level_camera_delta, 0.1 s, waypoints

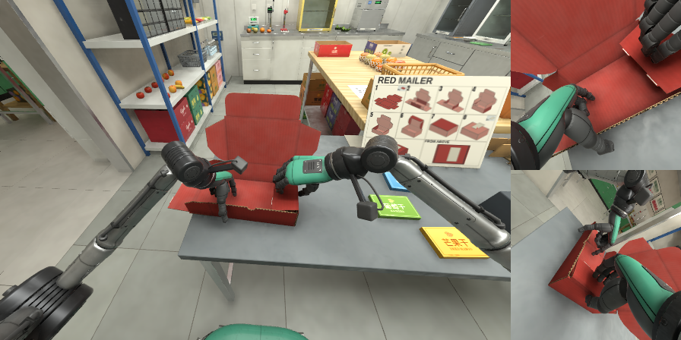R 93 366 290, -9 96 28, -98 -13 15, 37, tips 15 21 125, 20 74 125, 4 72 125, -12 71 122, -28 73 109. L -81 414 285, 14 96 -25, -14 -23 -96, 65, tips 18 9 123, 15 -99 125, 6 -44 74, -10 -40 66, -21 -39 60. Base. Head 4 32. Camera 442, -1 70 72, 100 1 0

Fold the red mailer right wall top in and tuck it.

R501516503498500498483t501507499i501497500m500498499r500498500l500498500 L500518497492501501497t501500500i501507502m500500500l500500499 B500500500 E496505
